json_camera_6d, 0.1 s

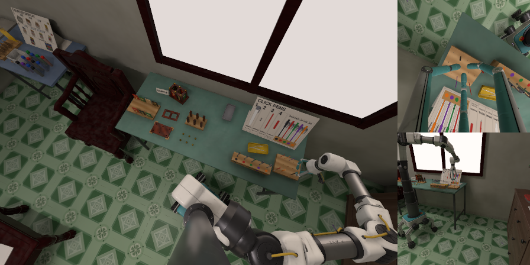R 644 249 1102, 0 36 93, -93 -35 13, 20, tips 0 -16 200, 14 8 200, -14 8 200. Base. Head 39 69. Camera 2037, -1 -36 -93
{"arm": {"position": [0.644, 0.249, 1.102], "rotation": [-0.375, 0.864, -0.336, -0.927, -0.351, 0.133], "gripper": 0.020, "thumb": [0.000, -0.016, 0.200], "index": [0.014, 0.008, 0.200], "middle": [-0.014, 0.008, 0.200]}, "base": [0.000, 0.000, 0.000], "head": [0.683, 1.200]}

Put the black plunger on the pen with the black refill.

{"arm": {"position": [0.660, 0.268, 1.138], "rotation": [-0.375, 0.866, -0.331, -0.927, -0.348, 0.140], "gripper": 0.020, "thumb": [0.000, -0.016, 0.200], "index": [0.014, 0.008, 0.200], "middle": [-0.014, 0.008, 0.200]}, "base": [0.000, 0.000, 0.000], "head": [0.683, 1.200]}
